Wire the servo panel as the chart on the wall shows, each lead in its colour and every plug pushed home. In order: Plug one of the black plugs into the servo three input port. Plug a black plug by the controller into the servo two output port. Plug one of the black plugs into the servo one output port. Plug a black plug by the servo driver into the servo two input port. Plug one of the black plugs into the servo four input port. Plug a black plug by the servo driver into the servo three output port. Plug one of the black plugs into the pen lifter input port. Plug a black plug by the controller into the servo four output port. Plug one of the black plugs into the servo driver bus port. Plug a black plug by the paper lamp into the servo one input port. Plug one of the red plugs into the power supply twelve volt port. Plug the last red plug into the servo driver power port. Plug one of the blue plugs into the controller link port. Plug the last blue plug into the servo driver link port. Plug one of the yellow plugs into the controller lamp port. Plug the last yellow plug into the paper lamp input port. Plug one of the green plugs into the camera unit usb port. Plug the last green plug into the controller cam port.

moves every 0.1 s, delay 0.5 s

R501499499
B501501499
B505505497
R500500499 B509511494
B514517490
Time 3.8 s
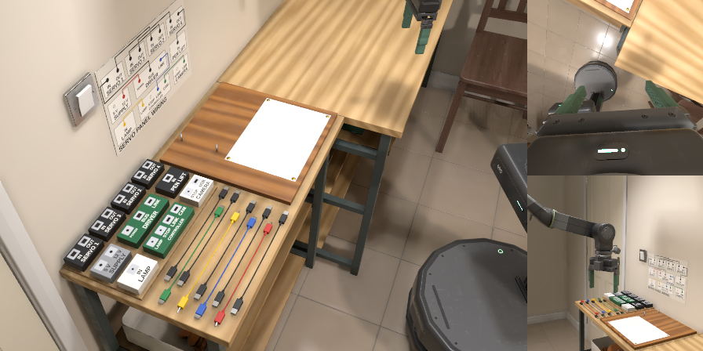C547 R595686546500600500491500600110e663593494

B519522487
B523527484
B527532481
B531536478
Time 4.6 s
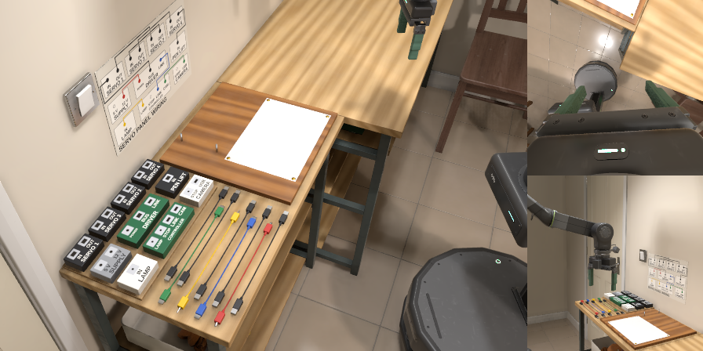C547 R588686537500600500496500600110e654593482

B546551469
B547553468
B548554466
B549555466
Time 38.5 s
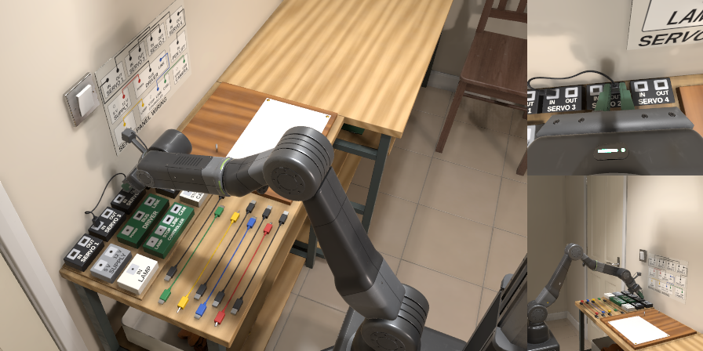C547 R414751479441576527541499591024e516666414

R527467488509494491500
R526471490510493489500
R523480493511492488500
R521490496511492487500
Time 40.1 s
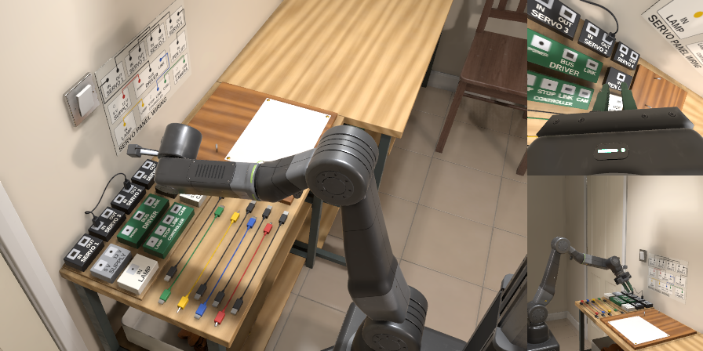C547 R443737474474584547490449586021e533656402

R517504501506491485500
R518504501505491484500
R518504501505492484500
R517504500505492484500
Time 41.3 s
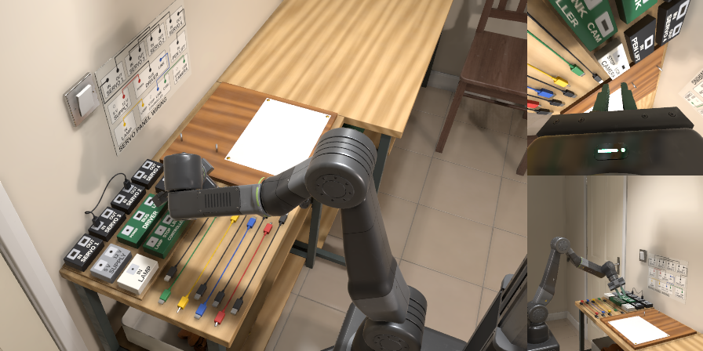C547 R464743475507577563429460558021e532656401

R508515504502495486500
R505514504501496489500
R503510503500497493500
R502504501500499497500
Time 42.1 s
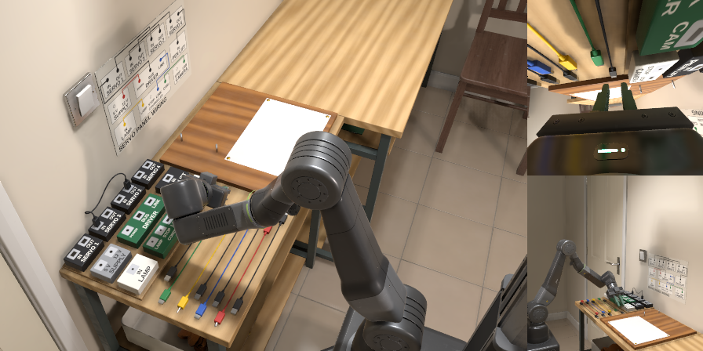C547 R473754478527565571408495540021e522661404

R504511508499500498500
R504512508499501498500
R503510506
R503506503
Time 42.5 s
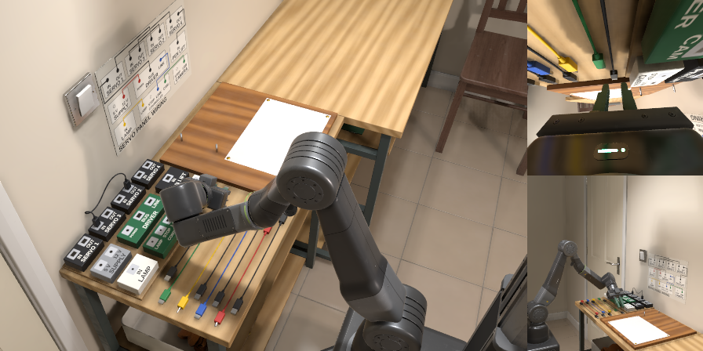C547 R473755478528564571408497539021e521661405

hold
R501501499
R501503499
R501503499500500500479
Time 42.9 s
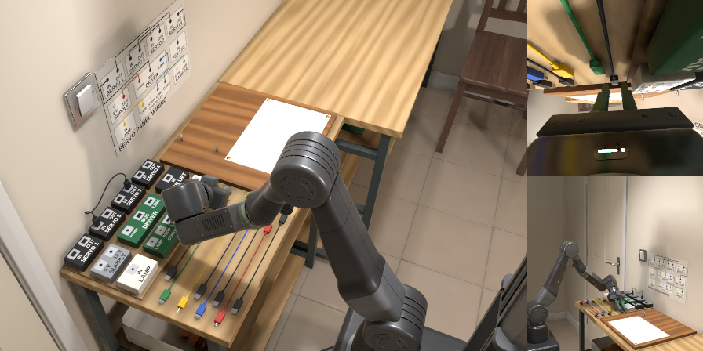C547 R474759481530564570408500540021e519663407

hold
hold
R501499500
hold
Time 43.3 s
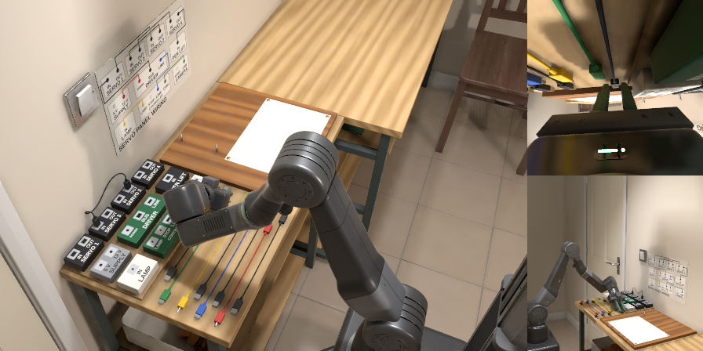C547 R475761482530564571408500540021e518664408

hold
hold
hold
R500489497500500501500
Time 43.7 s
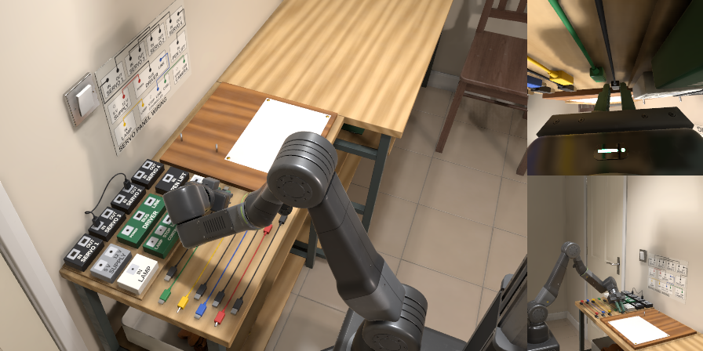C547 R475761481530564570408500540014e517664408

R498478494499501504500
R494467487498503509500
R491462481497504512500
R489460476496506515500
R488463474496507517500
R488466473495507517500
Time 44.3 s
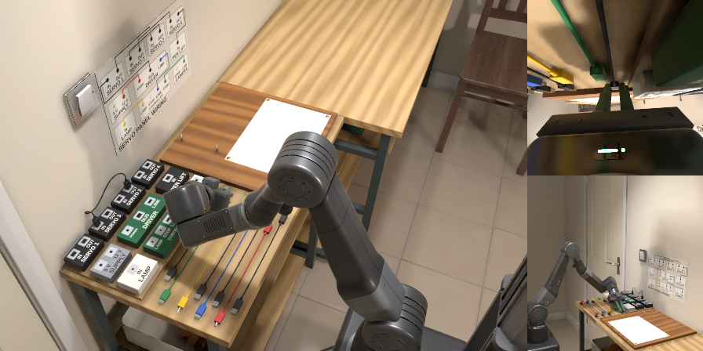C547 R475758481530565570408499540014e520662406

R488467473494507516500
R487468472494508516500
R488469470494508516500
R489468468493508516500
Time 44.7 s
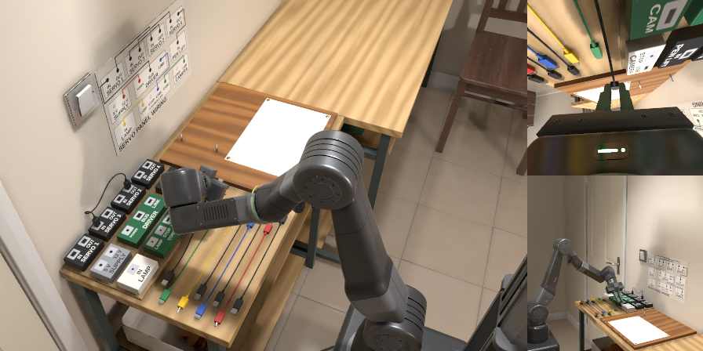C547 R471745474522571566412486545014e529657401

R490468466493508516500
R493468462493508515500
R495468459493508514500
R499470456493507512500
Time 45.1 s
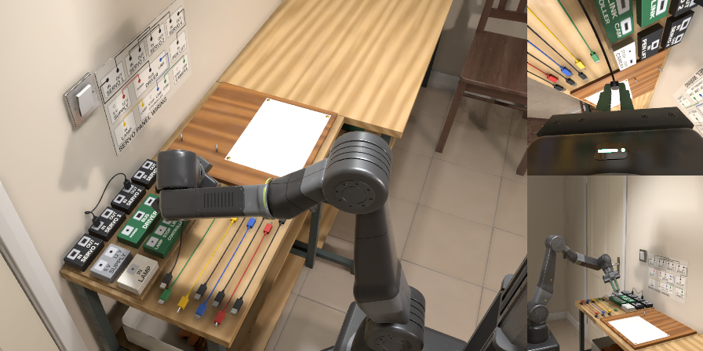C547 R465730462510580559423469556014e539653396

R503473458493506511500
R502477471493507511500
R499481489491508513500
R494486509490509513500
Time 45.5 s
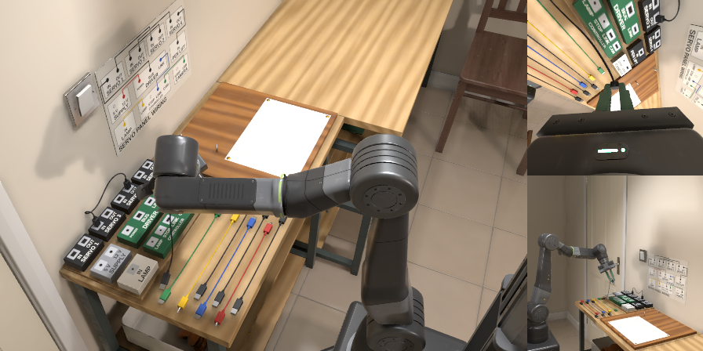C547 R461717447497586550439458568014e548650391

R491489525490509514500
R487493535490509513500
R486494540490509513500
R485495544490509513500
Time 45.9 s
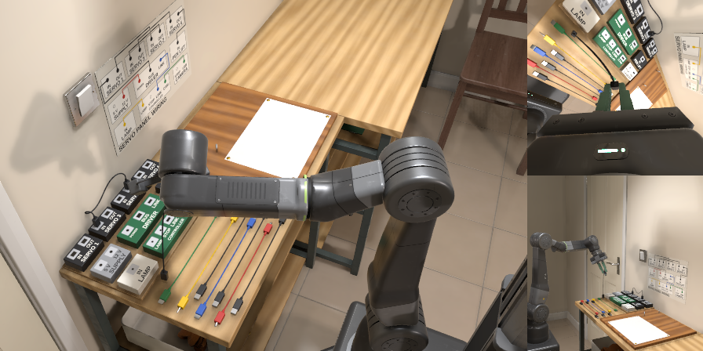C547 R460705431486589543455456578014e558649388

R485496546490509513500
R485497547489509512500
R486497545490508510500
R488497537492506508500
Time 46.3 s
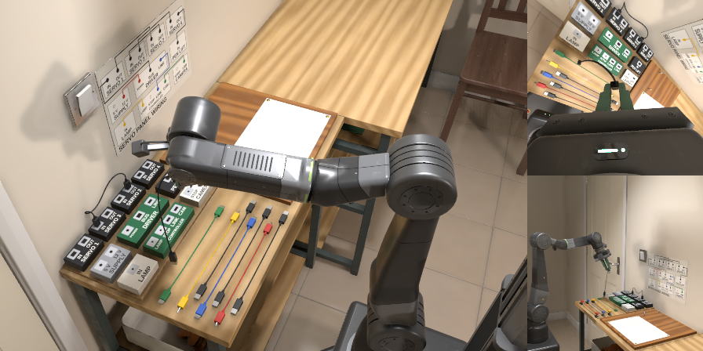C547 R457700439473591531474462589014e559648390

R492498526494504506500
R496499513497503504500
hold
R501499499
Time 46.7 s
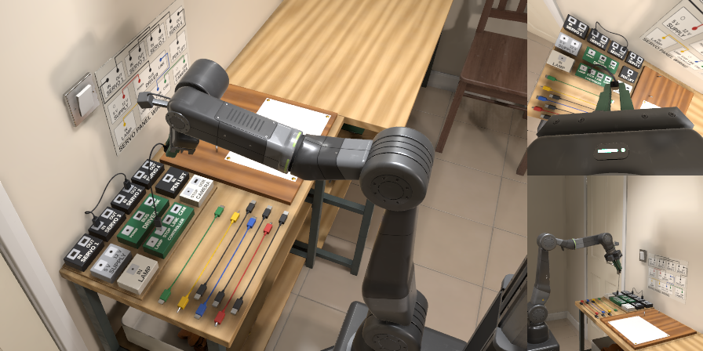C547 R449699461459589520495476597014e549651398

hold
hold
hold
hold
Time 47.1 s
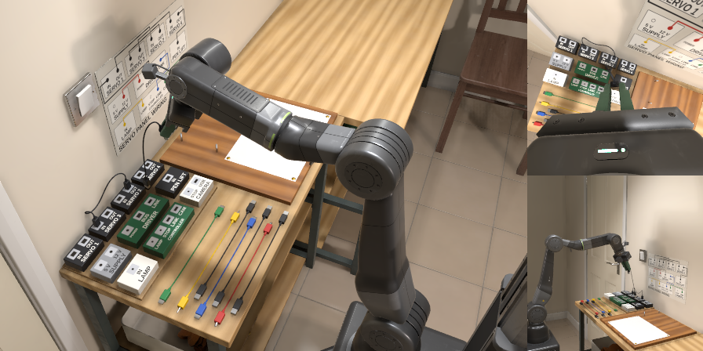C547 R446698471453587516502483599014e545652402

hold
hold
hold
hold
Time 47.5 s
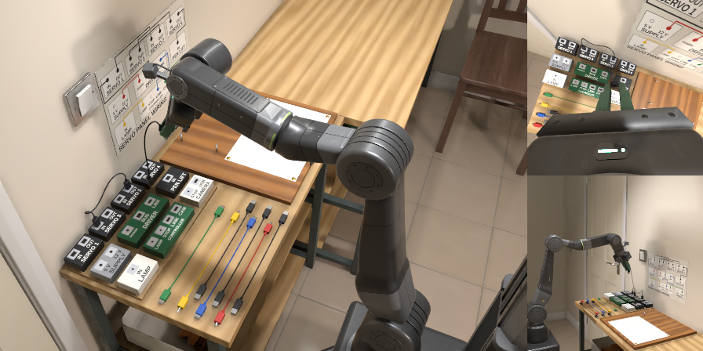C547 R446698471453587516502483598014e545652402

hold
hold
hold
hold
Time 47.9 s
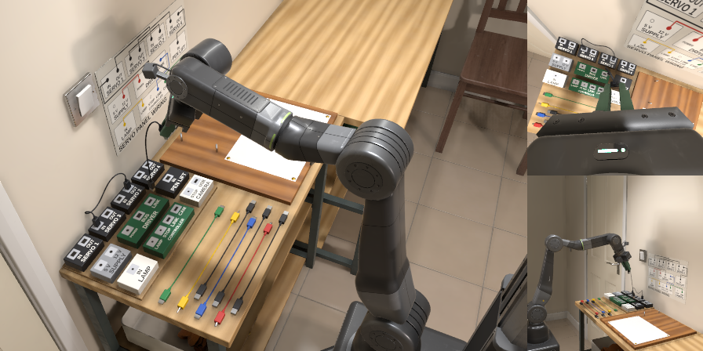C547 R446698471453587516502483598014e545652402

hold
hold
hold
hold
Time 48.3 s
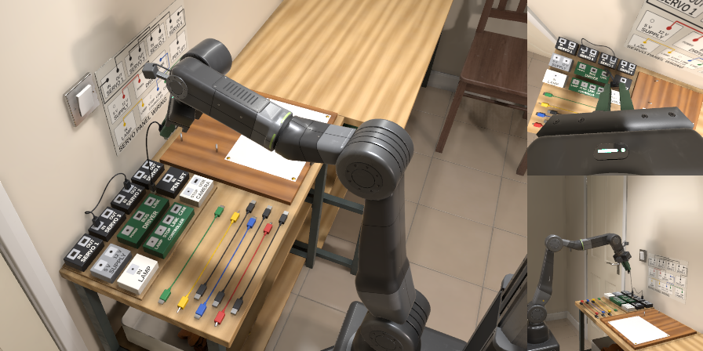C547 R446698471453587516502483598014e545652402

hold
hold
hold
hold
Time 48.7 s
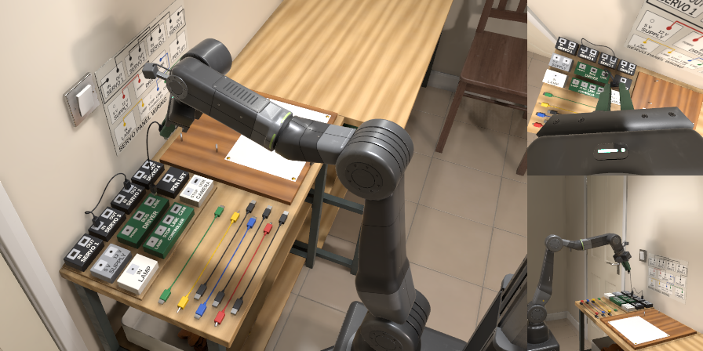C547 R446698471453587516502483598014e545652402

hold
hold
hold
hold
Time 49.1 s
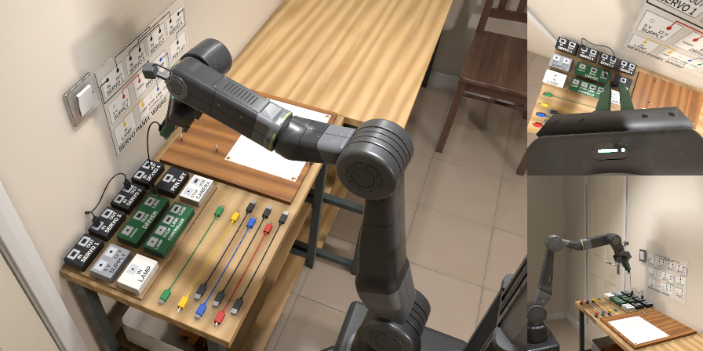C547 R446698471453587516502483598014e545652402

hold
hold
hold
hold
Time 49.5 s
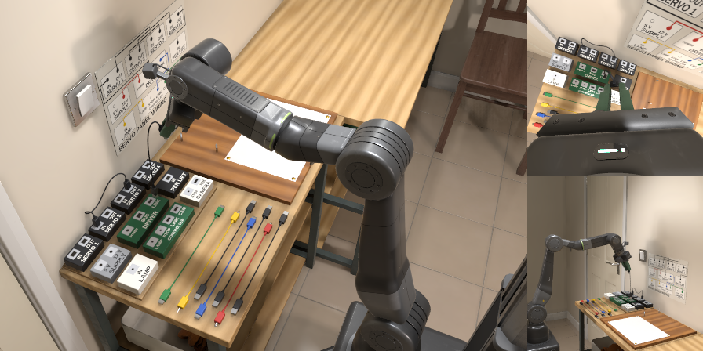C547 R446698471453587516502483598014e545652402

hold
hold
hold
hold
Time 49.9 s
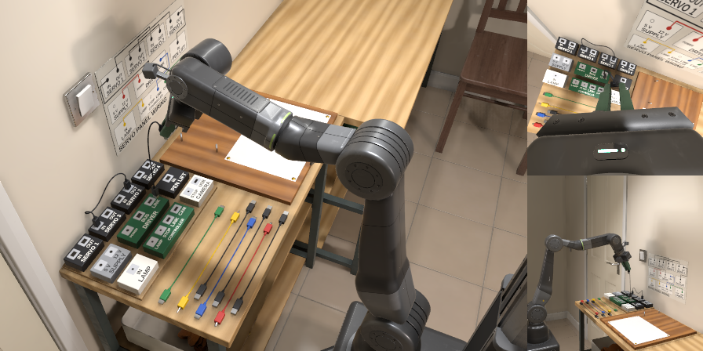C547 R446698471453587516502483598014e545652402

hold
hold
hold
hold
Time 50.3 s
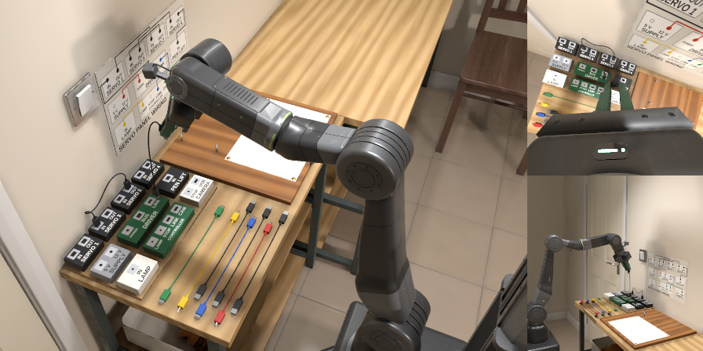C547 R446698471453587516502483598014e545652402

hold
hold
R499508496499501501500
R496518491499503502500
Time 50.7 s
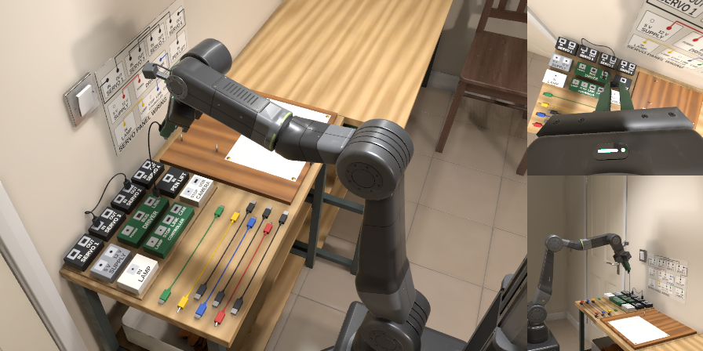C547 R446698471453587516502483598014e545652402

R487523483499505503500
R478523476499507504500
R471520471499507504500
R468517470498506504500
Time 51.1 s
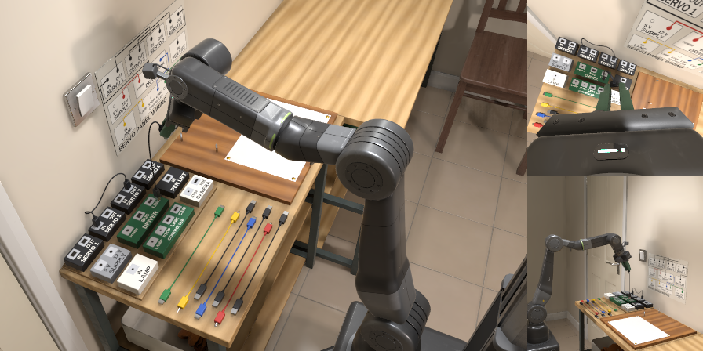C547 R446700470453587516503483599014e545652402

R466516471498505504500
R466517472498505504500
R466519473498506504500
R467521475498507505500
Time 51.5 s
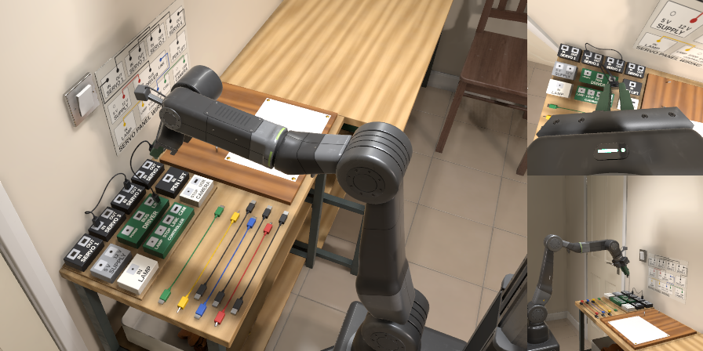C547 R439708463451585519511485598014e545652400

R468525477498506505500
R470528480498506505500
R471532483497507505500
R473534485497507505500
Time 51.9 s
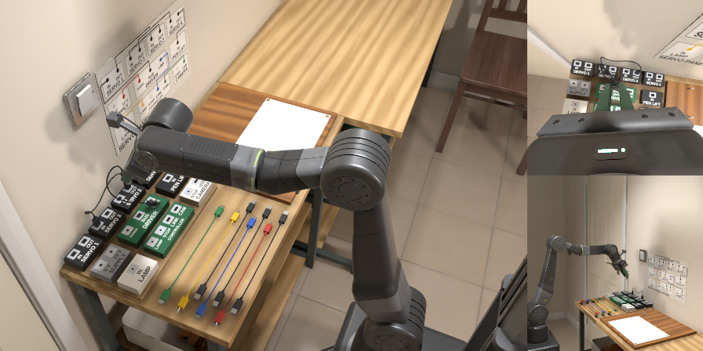C547 R424716451448583521520488597014e538653398

R475536488498506505500
R478535491498504505500
R484529495499503503500
R491522498
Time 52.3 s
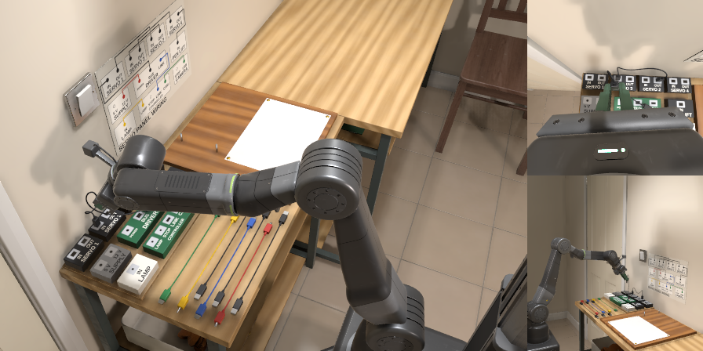C547 R408730441444580524532494595014e524659396

R497511500500501501500
R500503501
hold
hold
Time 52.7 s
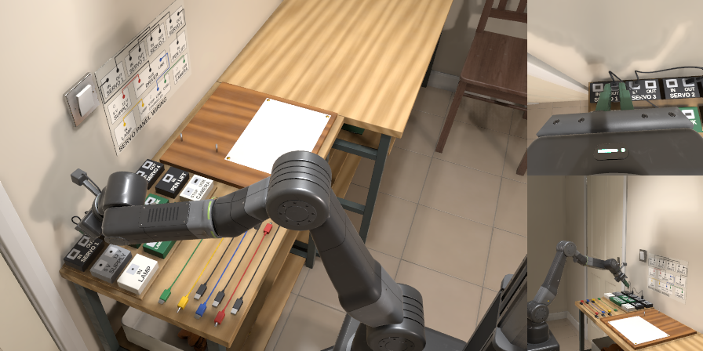C547 R398745437442577526539499592014e513664395

hold
hold
hold
R500500500
R500502500
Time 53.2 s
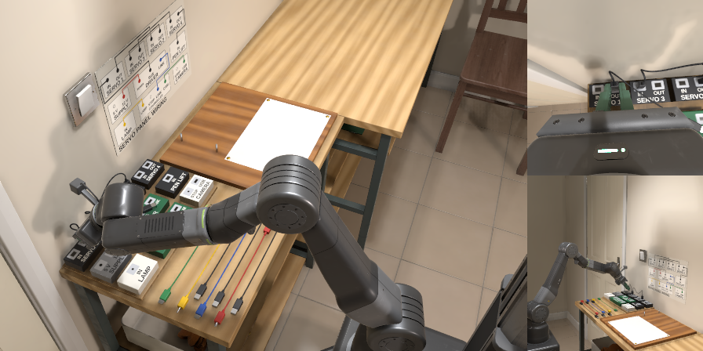C547 R397748437441577526540499592014e512666396

R501504500
R501504500
R501504500
R501505500
R502506500
R501508500
R501509500
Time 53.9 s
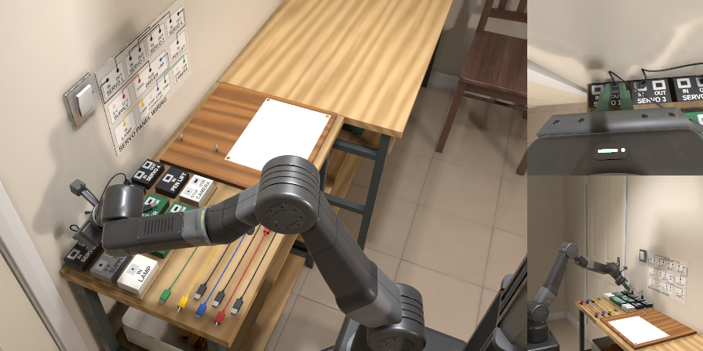C547 R397749437441577526540499592014e511666396

R501508500
R501510500
R501512500
R501513500
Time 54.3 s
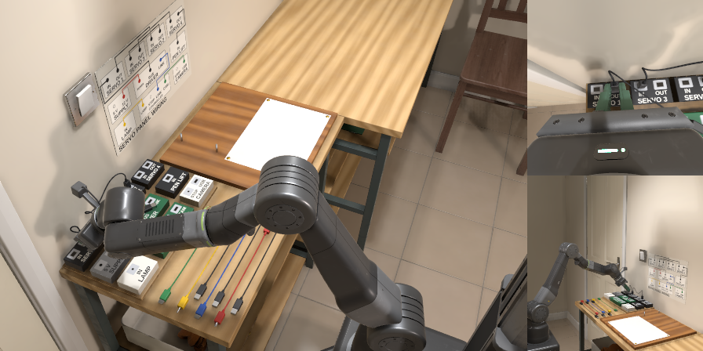C547 R397751437441576527540499592014e511666396

R501512500
R501515500
R501517500
R500501500499500499500
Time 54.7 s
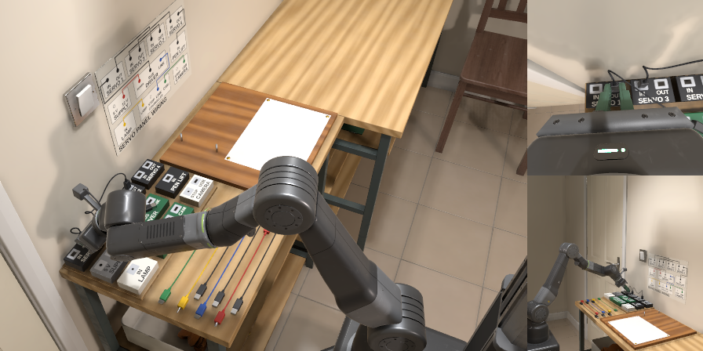C547 R397752437440576527540499592014e510667396

R500501500499500498500
hold
hold
hold
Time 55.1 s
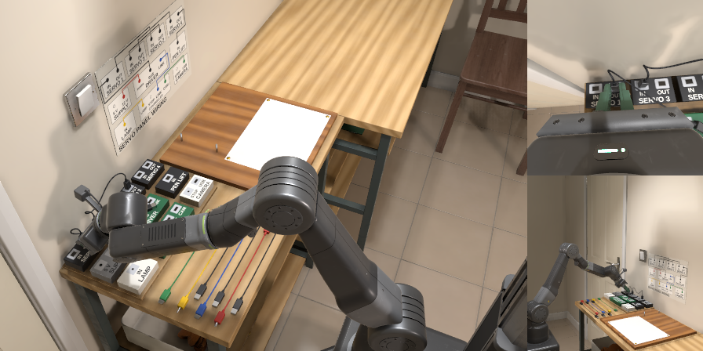C547 R397752437439574527540499592014e510667396

hold
R501499500
hold
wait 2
R501499500500500500510
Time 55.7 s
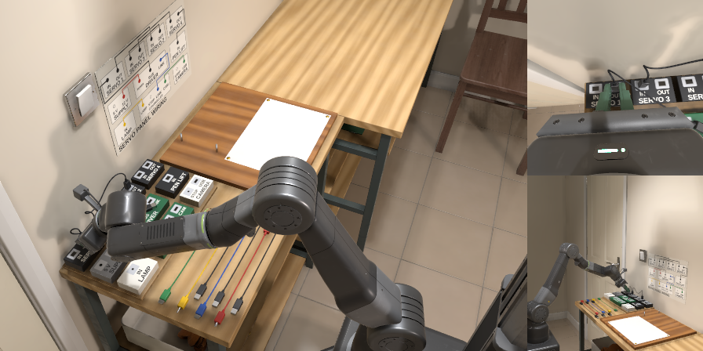C547 R397752437440575527540499592014e510667396

hold
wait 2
R502498500
R507492497502498496500
R514485495504497493500
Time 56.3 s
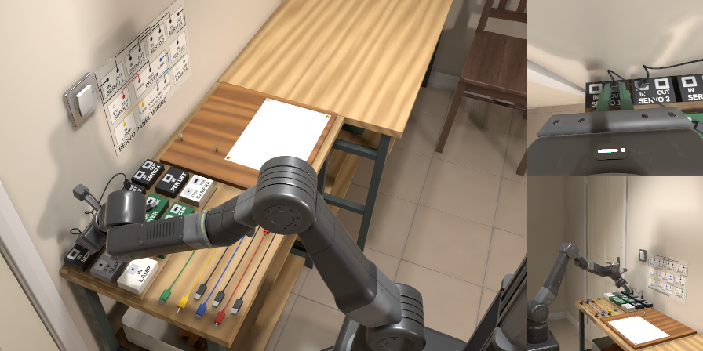C547 R397752437440576526540499592024e510667396

R519479494507495491500
R522476496509493489500
R521478498510492487500
R518481500510492487500
R515486503509492486500
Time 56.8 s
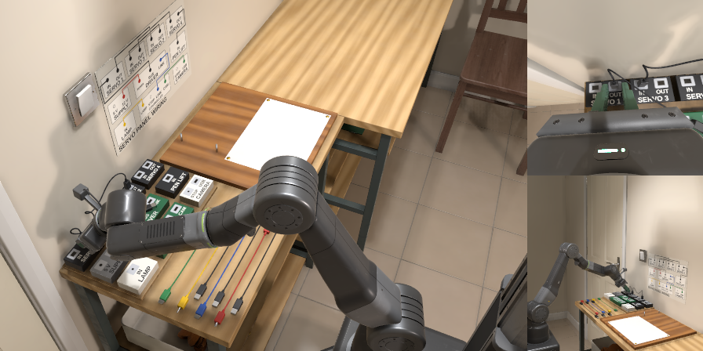C547 R398751436442577527539497592024e511666396

R513490505509492486500
R511494507509492486500
R510495508509492486509
R509497509508492485500
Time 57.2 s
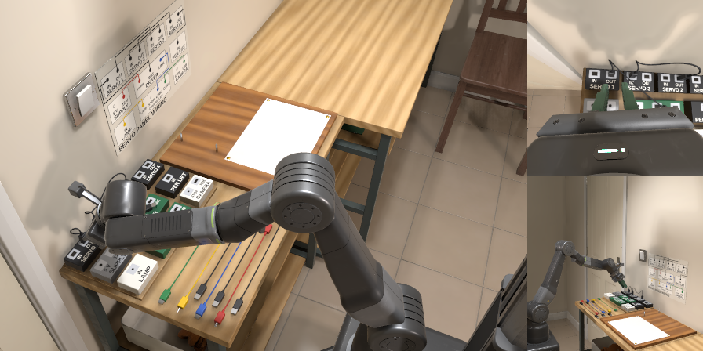C547 R407741435453582532526478594024e518661393

R508498510508491485500
R508499510507491485500
R508499510507491485500
R507499510507492485500
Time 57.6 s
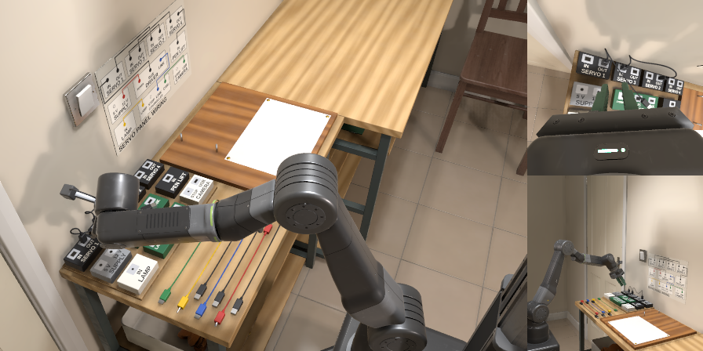C547 R412738437466586538508462592024e517662392

R508499510506492485500
R508498510505491485500
R508499511505491485500
R507499510505492484500
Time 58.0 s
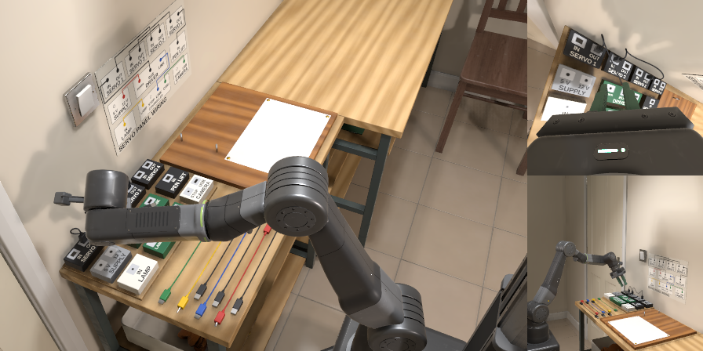C547 R415737440479587544489453588033e514664393

R508499510505492484500
R508499510504492484500
R508498510504492484500
R507500510504492483500
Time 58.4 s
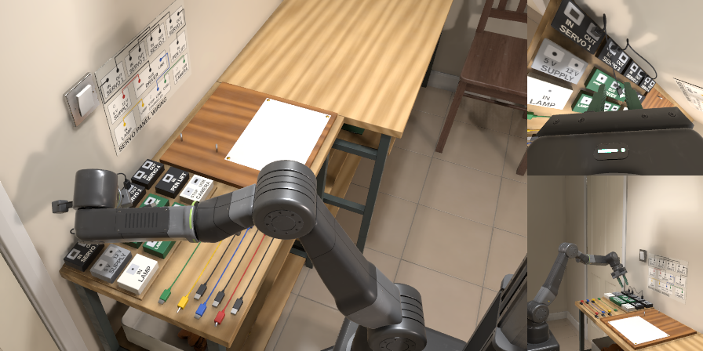C547 R418737445494586550464451580033e508668394

R507500509503492483500
R508502509502492483500
R508503510502492484500
R507507510502493483500
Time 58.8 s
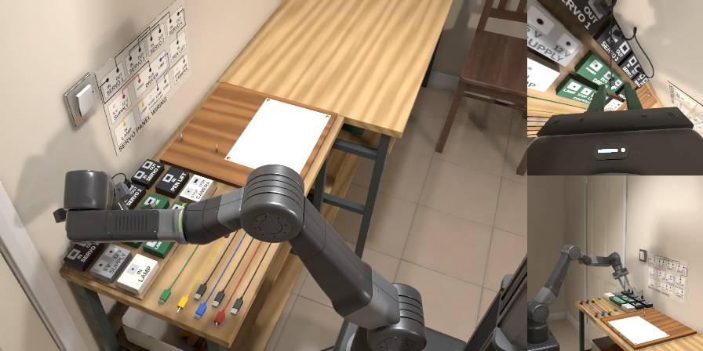C547 R421736449506583555446457572033e504671395

R507509509501493483500
R506512508501494483500
R506513508501494485500
R505514507500495488500
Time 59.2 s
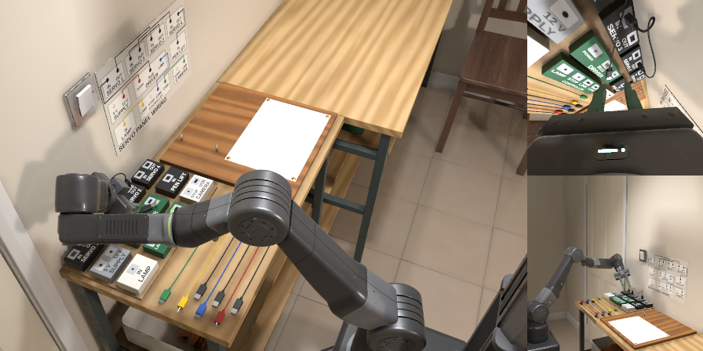C547 R424737453520578560428470563033e499675396

R504512505500497491500
R502507502500499495500
hold
R502499500
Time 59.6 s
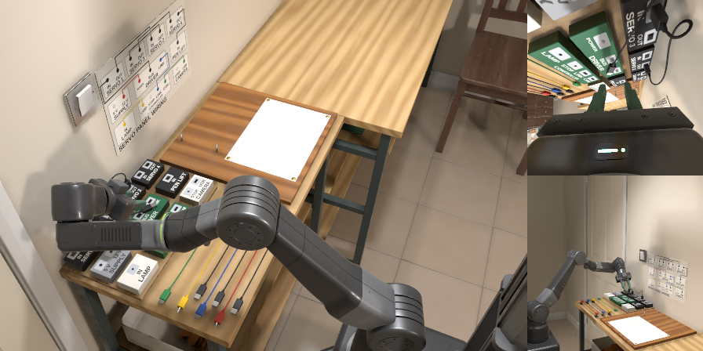C547 R426742457533569564416491553033e493682397

hold
R501500501
R502507504
R504515506
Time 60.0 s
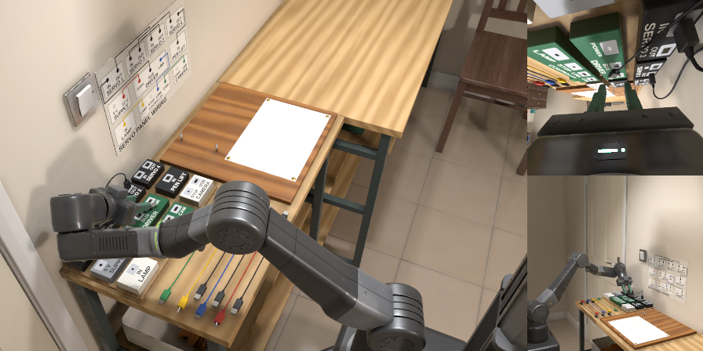C547 R427746459538565565413501550033e490684398

R505517507
R505513506
R503507503
hold
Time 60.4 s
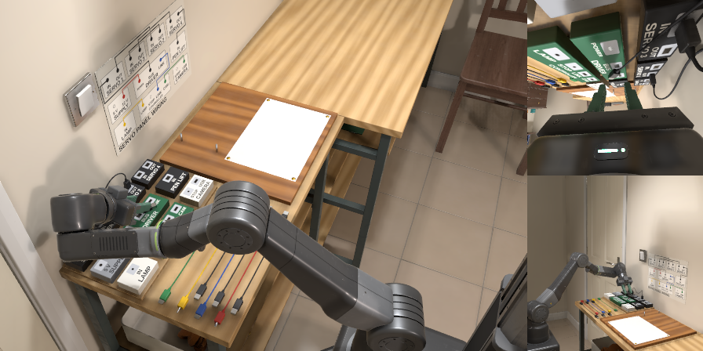C547 R428746459538565565413501550033e490684399

hold
R501499500500500500467
hold
hold
